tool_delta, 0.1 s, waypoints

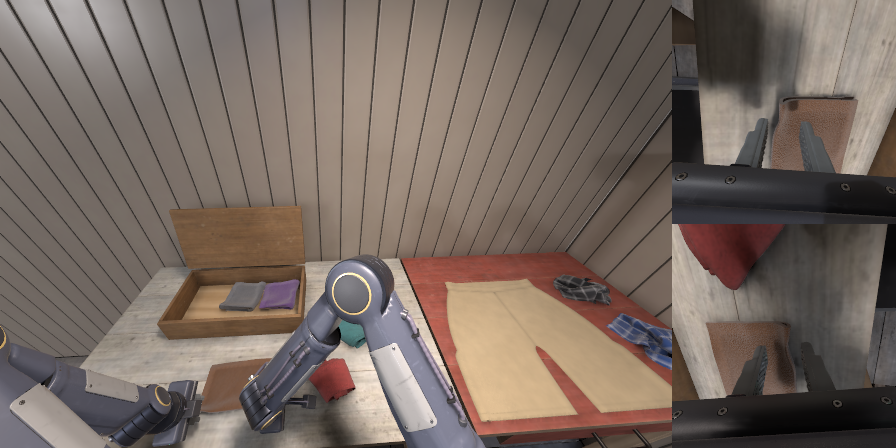R -147 739 236, -2 95 30, 6 30 -95, 35. L -369 740 218, -3 95 31, -10 -31 95, 33. Base. Camera 796, 0 56 83, 100 0 0

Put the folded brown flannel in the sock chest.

R508490483496501504503 L496508488506501487500 B500500500
